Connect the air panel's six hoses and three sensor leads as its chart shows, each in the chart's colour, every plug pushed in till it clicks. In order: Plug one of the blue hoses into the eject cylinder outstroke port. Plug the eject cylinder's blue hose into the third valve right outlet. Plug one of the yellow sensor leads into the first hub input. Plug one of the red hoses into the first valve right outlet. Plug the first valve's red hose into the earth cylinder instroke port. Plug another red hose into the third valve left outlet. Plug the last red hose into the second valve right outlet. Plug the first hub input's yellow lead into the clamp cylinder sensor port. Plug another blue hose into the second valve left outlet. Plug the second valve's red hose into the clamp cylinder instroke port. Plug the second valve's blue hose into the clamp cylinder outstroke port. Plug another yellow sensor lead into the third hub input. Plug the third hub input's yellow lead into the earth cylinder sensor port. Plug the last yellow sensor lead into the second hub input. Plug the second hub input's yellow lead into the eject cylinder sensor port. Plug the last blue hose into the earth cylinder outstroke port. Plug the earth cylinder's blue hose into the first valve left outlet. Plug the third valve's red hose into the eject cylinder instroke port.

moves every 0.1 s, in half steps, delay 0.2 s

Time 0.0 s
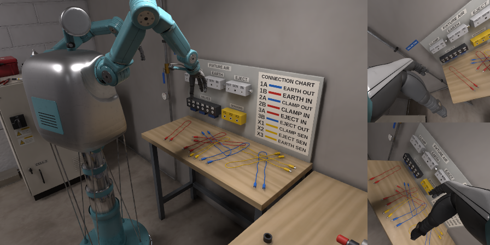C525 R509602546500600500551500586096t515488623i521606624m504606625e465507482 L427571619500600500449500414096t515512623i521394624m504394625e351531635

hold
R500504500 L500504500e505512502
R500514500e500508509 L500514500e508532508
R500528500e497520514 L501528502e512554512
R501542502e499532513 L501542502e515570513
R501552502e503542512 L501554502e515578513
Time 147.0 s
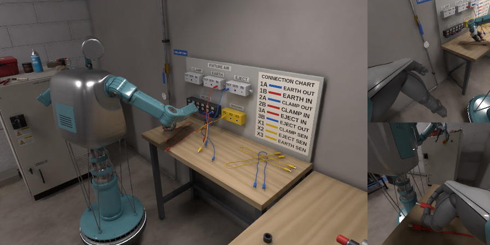C525 R458688624450569448428501570002t518534606i519556608m506545563e469642572 L321646716521591464413500450096t515512623i521394624m504394625e248637676

R523486499501540497500
R527486501502540499500
R529486502500538500500
R529484502499538498500
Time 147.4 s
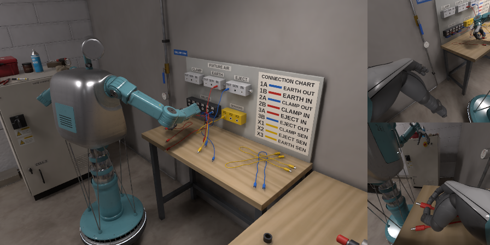C525 R461685624439571464451502587002t518534606i519556608m506545563e469637561 L321646716521591464413500450096t515512623i521394624m504394625e248637676

R528484503501538497500
R528484503501540497500
R528486503501540497500
R528486503499538498500
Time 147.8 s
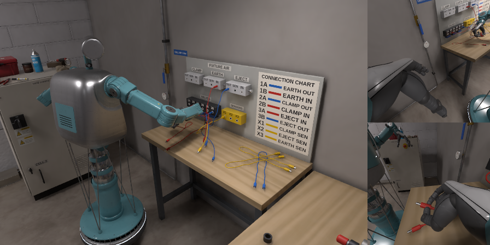C525 R467682625433572483477502597002t518534606i519556608m506545563e469632552 L321646716521591464413500450096t515512623i521394624m504394625e248637676

R528484503499538498500
R528484503499540498500
R528486503501540497500
R526486504501538497500e503438472
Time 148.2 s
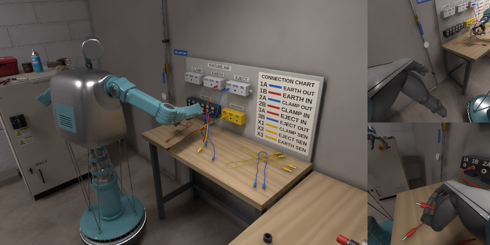C525 R473679627431573501505503600002t518534606i519556608m506545563e468624544 L321646716521591464413500450096t515512623i521394624m504394625e248637676

R526486504499536498500e503434477
R524486505497536499500e497454477
R524486505499538498500e485482471
R523486503498538496500
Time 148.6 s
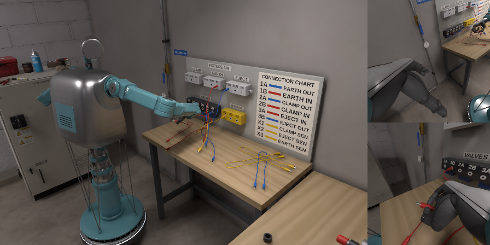C525 R478676628436574520532503595002t518534606i519556609m506545563e468612539 L321646716521591464413500450096t515512623i521394624m504394625e248637676

R525486502497538497500
R525484502497538499500
R526484504499538498500
R526484504499540498500e480506478
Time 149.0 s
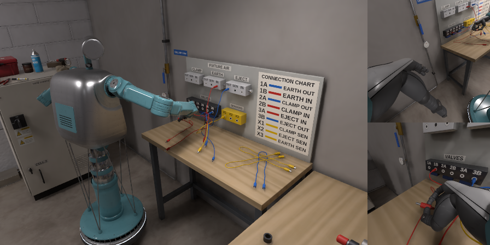C525 R484673630444575535557504582002t518534606i519556609m506545563e464613533 L321646716521591464413500450096t515512623i521394624m504394625e248637676

R524486505497540499500e481510482
R524484505497540499500e483514486
R525484507497538499500e482526488
R525484507497538499500e484532494
